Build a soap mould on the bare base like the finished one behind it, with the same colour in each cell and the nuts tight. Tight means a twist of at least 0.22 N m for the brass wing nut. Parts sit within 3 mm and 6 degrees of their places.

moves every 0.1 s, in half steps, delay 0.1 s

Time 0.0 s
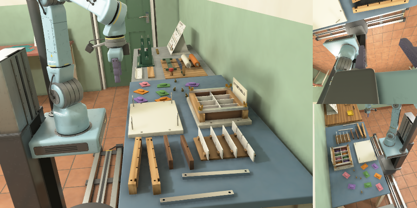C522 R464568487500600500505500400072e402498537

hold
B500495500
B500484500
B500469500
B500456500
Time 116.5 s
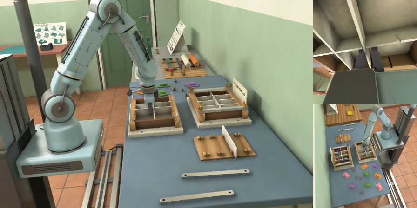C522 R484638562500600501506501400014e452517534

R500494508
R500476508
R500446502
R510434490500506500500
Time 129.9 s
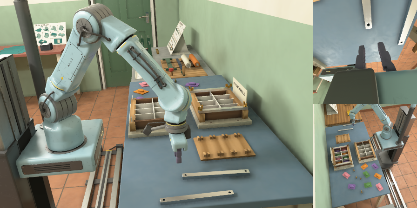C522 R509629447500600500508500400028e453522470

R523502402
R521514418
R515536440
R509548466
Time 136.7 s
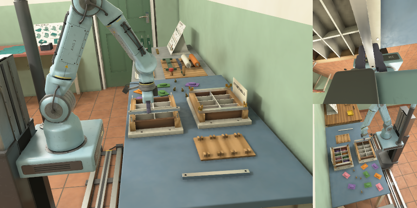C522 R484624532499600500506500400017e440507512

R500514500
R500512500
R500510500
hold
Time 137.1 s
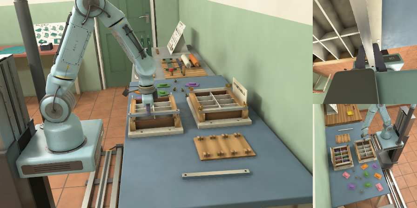C522 R484627532499600500506500400017e443508512

hold
hold
R500506500
R500514500
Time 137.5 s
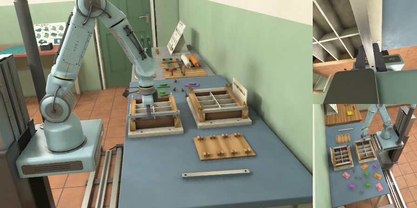C522 R484628532500600500506500400017e443508512

R500518500
R500518500
R500512500
R500506500
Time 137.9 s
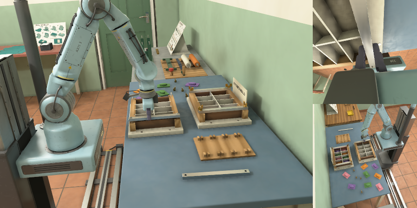C522 R484632532499600500506500400017e446510513

hold
hold
hold
R500500500500500500515
R500500500500500500511
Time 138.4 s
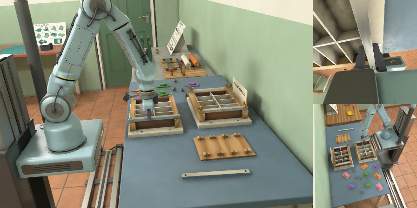C522 R484632532499600500506500400017e447511514

hold
hold
R500498502
R499494506
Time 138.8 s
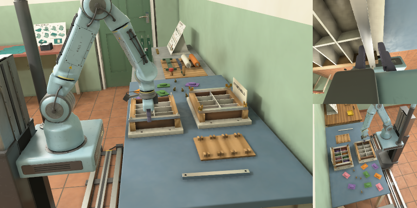C522 R484632532499600500506500400028e447511514

R499482506
R502466500
R513468481
R528484456
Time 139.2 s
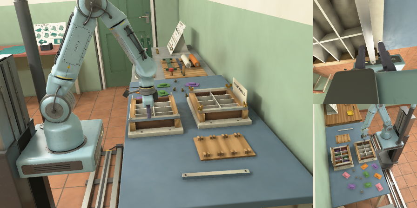C522 R485626531500600500506500400028e443508512

R544498432
R551502419500502500500
R556500411
R555500408
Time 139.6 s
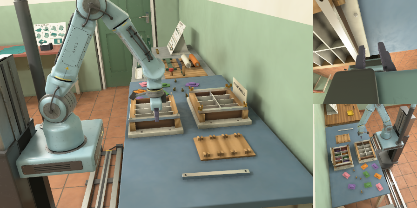C522 R494626517500600500505500400028e446510506

R555500408500502500500
R556500411
R556500411
R556500411
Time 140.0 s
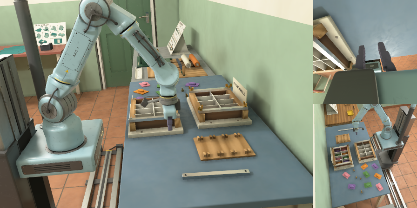C522 R506626496499600500504500400028e451514495

R557500409500502498500
R558502411
R558500411500502500500
R555500409
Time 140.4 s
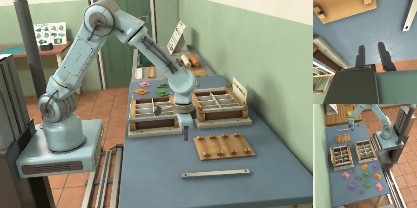C522 R520626474499600500503501400028e459522482

R554504412500502498500
R552510414
R544528426e531552453
R532550447e533554459
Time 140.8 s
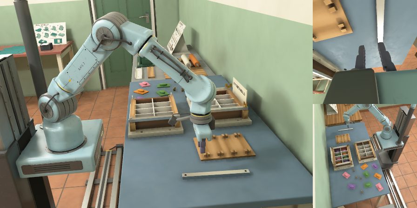C522 R531628457500600500502500400028e464529475

R520558469
R511554486
R503540495
R498524500
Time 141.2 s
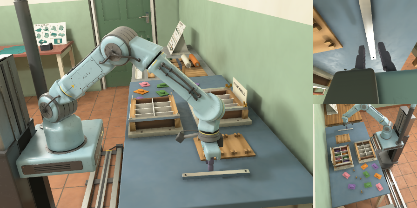C522 R534640450500600500502500400028e471541468

R498512502
hold
hold
hold
R500508498500502500500
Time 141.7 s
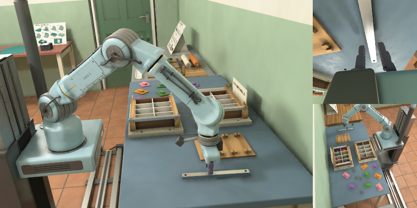C522 R534642451500600500502500400028e472541468

R498516498
R497522496
R499522494
R501516494
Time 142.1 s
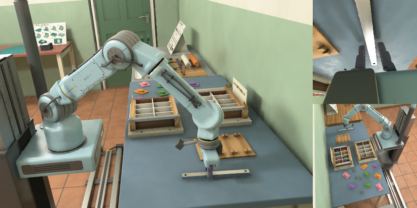C522 R534646450500600500502500400028e472543467

R501508496
hold
R500500500
R500500500500500500472
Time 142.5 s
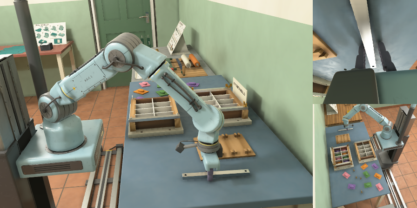C522 R534647449500600500501500400028e473544466

hold
R500500500
hold
hold
